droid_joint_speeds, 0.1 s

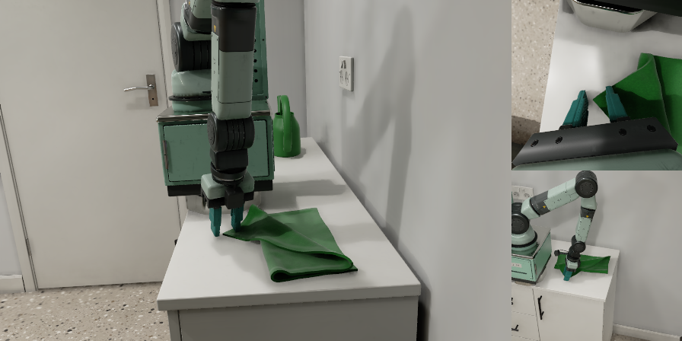R joints -17 56 -3 138 -3 4 -4, 210 15 818, -29 -12 -95, -38 92 0, 34. Camera 1075 78 1174, -96 1 -27, 2 100 -5

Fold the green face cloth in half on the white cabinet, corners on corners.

[-0.02, 0.02, 0.01, -0.03, 0.01, 0.01, 0.02, 0.73]
